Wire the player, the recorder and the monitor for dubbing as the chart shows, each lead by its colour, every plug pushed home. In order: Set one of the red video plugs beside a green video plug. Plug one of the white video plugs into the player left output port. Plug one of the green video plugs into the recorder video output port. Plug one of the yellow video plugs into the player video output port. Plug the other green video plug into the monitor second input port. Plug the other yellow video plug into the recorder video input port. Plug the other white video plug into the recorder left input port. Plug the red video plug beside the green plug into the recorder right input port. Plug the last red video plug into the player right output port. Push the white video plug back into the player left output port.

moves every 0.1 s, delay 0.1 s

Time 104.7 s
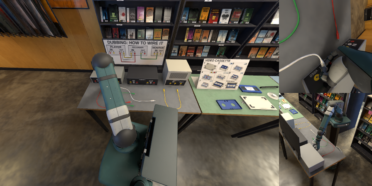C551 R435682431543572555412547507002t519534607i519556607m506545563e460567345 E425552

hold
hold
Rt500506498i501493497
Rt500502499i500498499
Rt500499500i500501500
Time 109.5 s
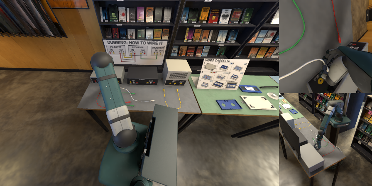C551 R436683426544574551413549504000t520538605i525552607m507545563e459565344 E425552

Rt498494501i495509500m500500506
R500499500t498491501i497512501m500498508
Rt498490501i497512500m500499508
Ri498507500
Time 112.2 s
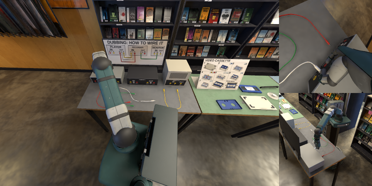C551 R430666426558581505419558504012t517528607i517566608m507543574e455574349 E425552

R500496508495504498500
R500496507495503498500
R500497506496503498500
hold
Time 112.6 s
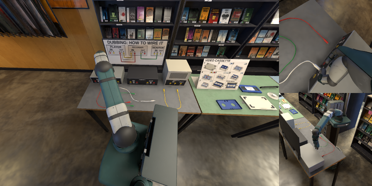C551 R430664429561579496421561503012t517528607i517566608m507543574e454583354 E425552

R500500501499501500500
hold
hold
R499501499502499501500
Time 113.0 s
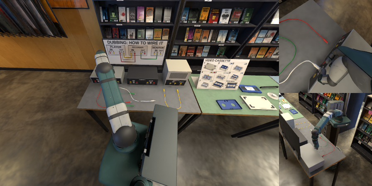C551 R430664430561579494421561504012t517528607i517566608m507543574e454586355 E425552

R500502497504498501500
R500503495505497502500
R500503494505496502500
R501504493507495503500
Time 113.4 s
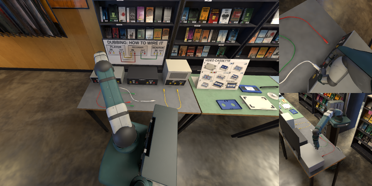C551 R430665428559581500420559504012t517528607i517566608m507543574e454581353 E425552

R502506492508495503500
R502508492509495503500
R502510494509494503500
R503513496510494503500
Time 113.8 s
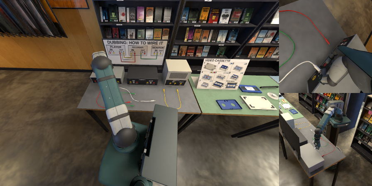C551 R430668426556582513417555505012t517528607i517566608m507543574e456572348 E425552

R505516498511493503500
R506518500510494502500
R506518502509495502500
R506517503507496501500
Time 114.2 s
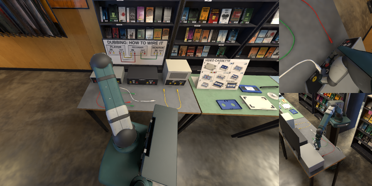C551 R432674426551581528415552505012t517528607i517566608m507543574e458567345 E425552

R505515503505497500500
R505513503
R505511502
R505509501
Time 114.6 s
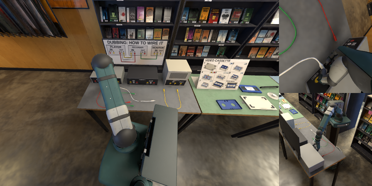C551 R434681428549580535414551505012t517528607i517566608m507543574e458568346 E425552

R504507501
R503504501
hold
hold
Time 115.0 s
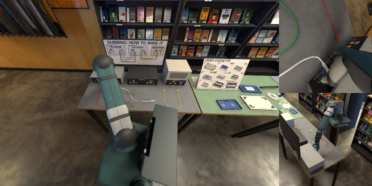C551 R436683428549579536414551505012t517528607i517566608m507543574e459570347 E425552

hold
Rt500504500i500495500
R499501500
Rt500504500i500495500
Ri500495500
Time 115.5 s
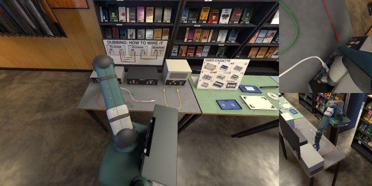C551 R435683428549579536414551505007t517531607i518562608m507543574e459570347 E425552

Rt500502500i500495500
Rt500497499i501495500
Ri501495500
Rt500500499i500499499
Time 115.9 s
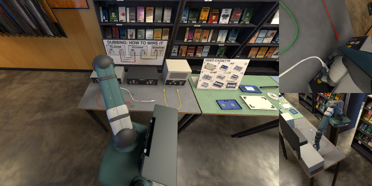C551 R435683428549579536414551505003t517532607i518557608m507543574e459570347 E425552

Rt500504499i500499498m500500498
Ri500499498m500500497
Rm500500497
Ri500497499m500500497
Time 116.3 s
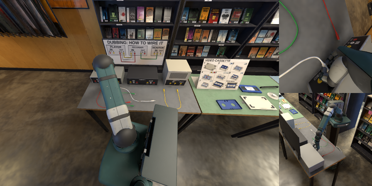C551 R435683428549579536414551505002t517533606i519556607m507543573e459570347 E425552

Rm500500497
Rm500500497
Rm500500497
hold
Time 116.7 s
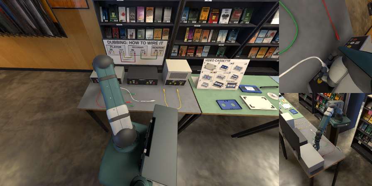C551 R435683428549579536414551505001t517533606i519556607m507543569e459570347 E425552

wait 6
R500500499
R500499498
hold
R500500497
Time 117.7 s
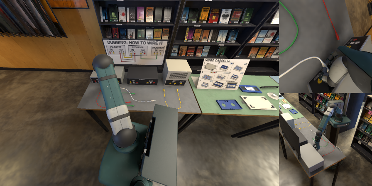C551 R435683428549579536414551505001t517533606i519556608m507543567e459570347 E425552

hold
R500500498
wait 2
R500499498501499500500
R500499497503498500500
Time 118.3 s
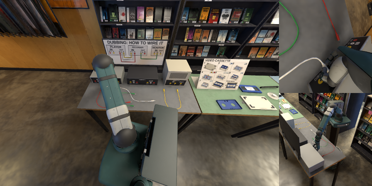C551 R435683427549579535414551505001t517533606i519556608m507543567e459570347 E425552

R500500496505497501500
R500500495506496501500
R500500494507495501500
R500500494508494501500
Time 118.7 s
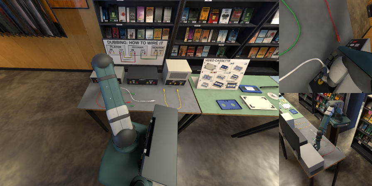C551 R435683426547578542413550505001t517533606i519556608m507543567e459567345 E425552

R500500495508494500500
R500499496507495500500m500501499
R500499496506497500500m500501500
R500499497504497500500i500498499
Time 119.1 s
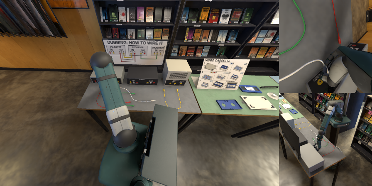C551 R435683425544573552413549504001t517533606i519556608m507543567e459565343 E425552

Rt500502500m500500501
R500500499501500500500i500499500
hold
R500500500i500498500
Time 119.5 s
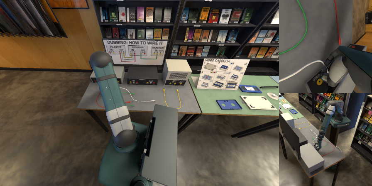C551 R435683424542571557413549503000t517535606i519554607m507544567e460564342 E425552

Rt500501500
R500500502t501502499
R500500502t501503499i501497499
R500500503m500500499
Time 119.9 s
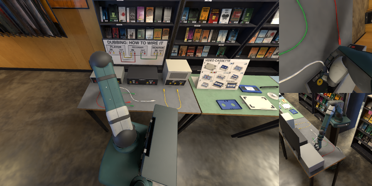C551 R435683425542571557413549504000t517535606i519554608m507544567e460564342 E425552

R500500504i501496498
R500500504t500504498m500501498
R501500505t499505498i500495497m500501498
R500500505m500501497
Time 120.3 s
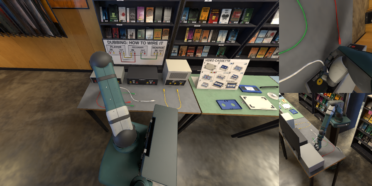C551 R435683425542571557413549504000t519535606i520554608m507544566e460564343 E425552

R499499505t500506497i501494497
Rt500507497
R499500505
R500501505
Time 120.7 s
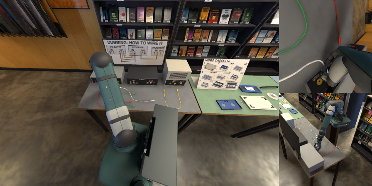C551 R435683426542571557413549504000t519535606i519554607m507545563e460564343 E425552

hold
hold
R500499504
hold
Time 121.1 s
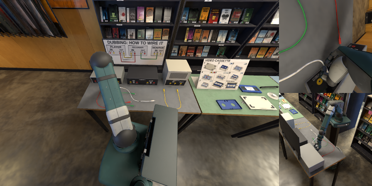C551 R435683426542571557413549504000t519535606i519554607m507545563e460564343 E425552

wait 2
R500500504
R500500505
hold
R500500505
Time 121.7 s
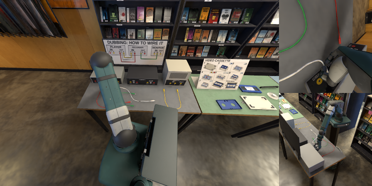C551 R435683426542571557413549504000t519535606i519554607m507545563e460564343 E425552

hold
R500500505
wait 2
R500500505
R500500506
hold
R499500507
hold
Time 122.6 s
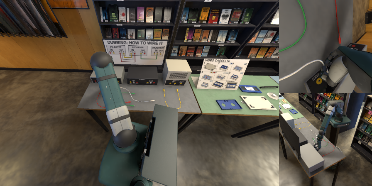C551 R435683427542571557413549504000t519535606i520554607m507545563e460565344 E425552

R500500507
hold
hold
R500500504t499505498i501495498
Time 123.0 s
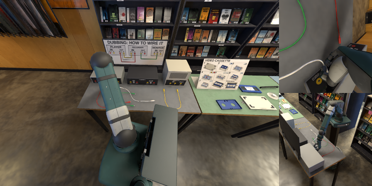C551 R435683427542571557413549504000t519535606i520554607m507545563e460565344 E425552

R499500502t498500501i499502500m500499504
R499501501t498494501i498510501m499499508
Rt498492502i498513501m499500508
Rt498490502i498512501m500500506
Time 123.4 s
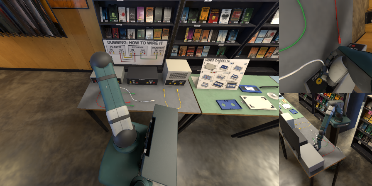C551 R435683426542571557413549504003t519533606i518559607m506544569e459565343 E425552

R500500500t498494500i499505500m500500502
R499497498498501500500t499498500m500499503
R497494496496502500500t500500499
R496492496495503500500t500501500
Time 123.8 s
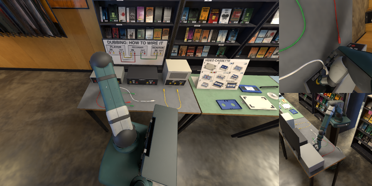C551 R435682426542572556413549504014t517526607i517567608m506543574e459565343 E425552

R495492497494503500500
R496490499493504500500
R496489500492505500500
R496487501491506499500
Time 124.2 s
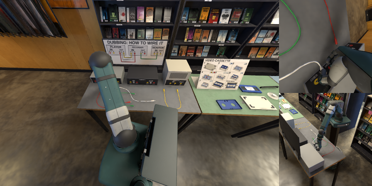C551 R433679425545576547413549504013t517527607i517567608m506543574e459564342 E425552

R496485501490506499500
R496484502489506498500
R497484503489507498500
R497486503489507497500
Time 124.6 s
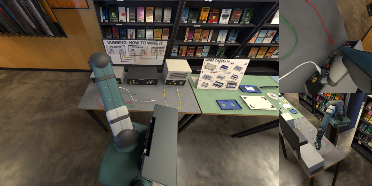C551 R432674425549580534414551504013t517527607i517567608m506543574e458565343 E425552

R497487503488507497500
R497488504489507497500
R498490506490506497500
R499492508491506497500
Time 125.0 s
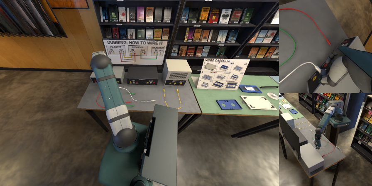C551 R430668425556582514417556504013t517527607i517567608m506543574e457570346 E425552

R499493509492506497500
R499494509493505497500
R500495508494504498500
R500496507495503498500
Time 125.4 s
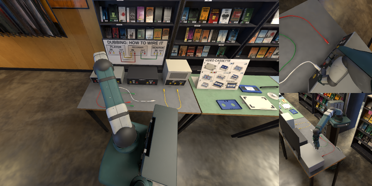C551 R430665428559580500420559504013t517527607i517567608m506543574e455578352 E425552

R500497506496503498500
hold
hold
R500500500500500500500
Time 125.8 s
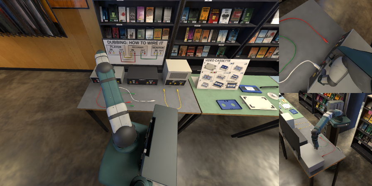C551 R430664430561579494421561504013t517527607i517567608m506543575e454586355 E425552

hold
hold
R504500497501503500500
R508500494503505501500
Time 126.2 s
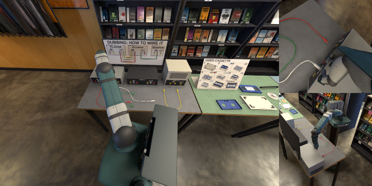C551 R430664430561579494421561504013t517527607i517567608m506543575e454586355 E425552

R511500493504507501500
R511500493503507501500
R512501493503508501500
R513501492504508502500
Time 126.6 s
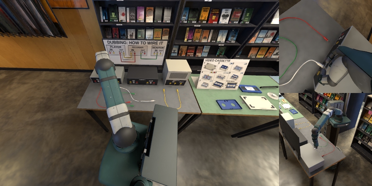C551 R434664427559581492421559514013t517527607i517567608m506543575e457578352 E425552

R514500491504509502500
R514501490504509502500
R515502491504510502500
R516502491505511503500
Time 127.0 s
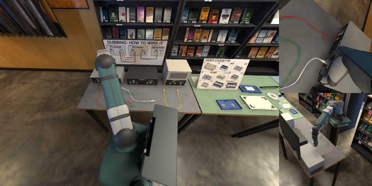C551 R440665423555583489422556527013t517527607i517567608m506543575e461570348 E425552

R518502490505512503500
R519503489505513503500
R520504488505514503500
R520504488506515504500
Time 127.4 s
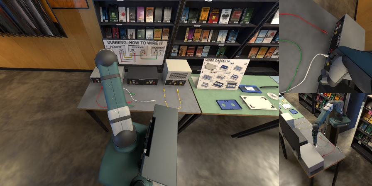C551 R447666419550586486426550545013t517527607i517567608m506543575e465563344 E425552

R520504488506515504500
R520504488506516504500
R521504488506516505500
R522505488506517505500
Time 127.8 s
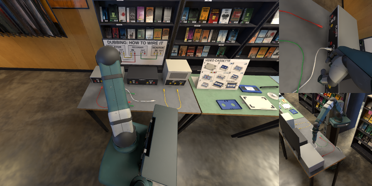C551 R455668414541590483436541564013t517527607i517567608m506543575e470557338 E425552

R522506489506517505500
R522507489506517505500
R522508489506517505500
R522508489506516506500
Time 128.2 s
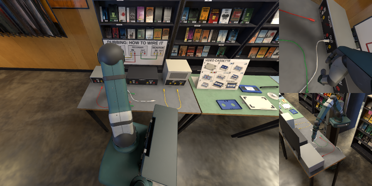C551 R463671409530594483451530582013t517527607i517567608m506543575e475552334 E425552

R521508490506516506500
R520509491506516506500
R519509491506515506500
R517508491505514505500
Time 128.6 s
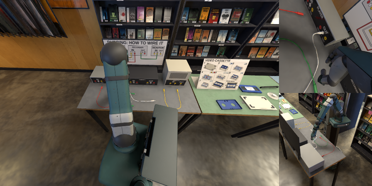C551 R471675405518597486469520593013t517527607i517567608m506543575e479550331 E425552

R516508491505514505500
R515508492505513505500
R514508493505512505500
R513508493504511505500
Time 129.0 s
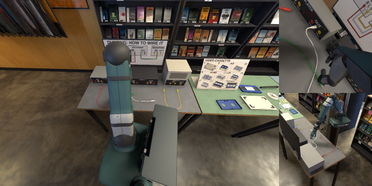C551 R477678402508599490486511598013t517527607i517567608m506543575e482549331 E425552

R512508493504510504500
R511507494504509504500
R510506494503509504500
R509506494503508504500
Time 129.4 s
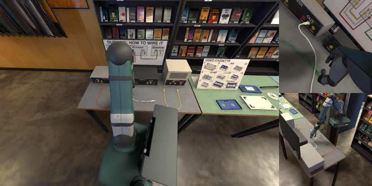C551 R481681400500600495500505600013t517527607i517567608m506543575e484549331 E425552

R508506496503507503500
R508506496503507503500
R508505496503507503500
R507505496503506503500
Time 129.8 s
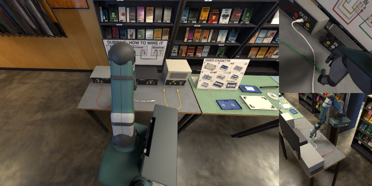C551 R484683398495600500510501599013t517527607i517567608m506543575e485550332 E425552

hold
hold
hold
hold
R501501500500499499500
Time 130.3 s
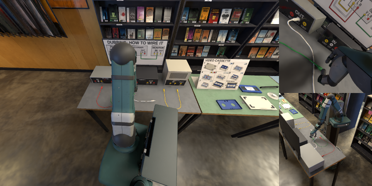C551 R485684397493600502514499599013t517527607i517567608m506543575e486551333 E425552

R501503501499497498500
R502507502499495496500
R502509502500495496500
R501512501500497497500
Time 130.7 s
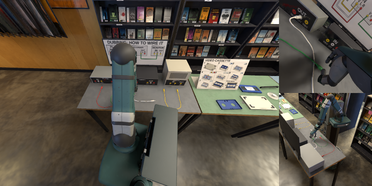C551 R486686398497600501510499600013t517527607i517567608m506543575e486552335 E425552

R500513500
R499512500
R499509500500500500500
hold
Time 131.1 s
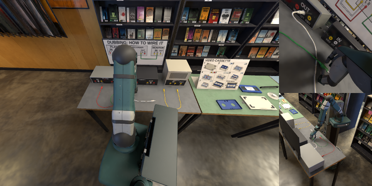C551 R486691398498600501508499600013t517527607i517567608m506543575e487555339 E425552

hold
R500500500
hold
Rt501505500i501495500
R499500500
R499501499i501495500
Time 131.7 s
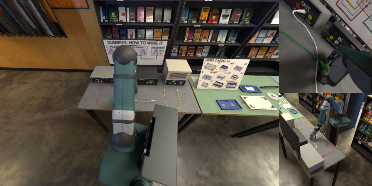C551 R486692398498600501508500600012t517528607i517566608m506543575e487556340 E425552

Ri500495500
Rt500501500i500495500
Rt500502500i501495500
Rt500503500i501495500
